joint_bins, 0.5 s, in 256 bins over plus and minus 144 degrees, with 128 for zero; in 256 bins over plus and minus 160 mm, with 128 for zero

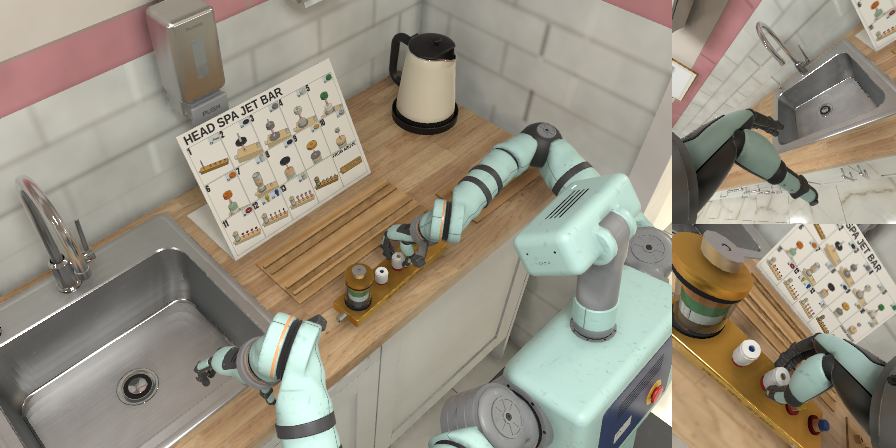R joints 106 43 -75 116 97 -108 130, 482 -3 56, -1 0 -100, 100 4 -1, 25, tips 11 20 104, 20 57 105, 5 58 105. L joints 133 125 -76 115 137 -125 84, 357 478 272, 0 1 -100, -91 -42 -1, 81, tips 13 10 103, 18 -89 104, 3 -90 105. Torso joints 178. Base. Camera -88 690 1118, 50 -46 -73, -68 -73 -1

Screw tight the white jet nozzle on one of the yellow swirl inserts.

111 132 145 122 135 151 50 103 129 125 128 128 131 128 128 130 128 128 128 128 128 128 128 128 255 128 128 128 128 128 128 128 128 128 129 128 128 128
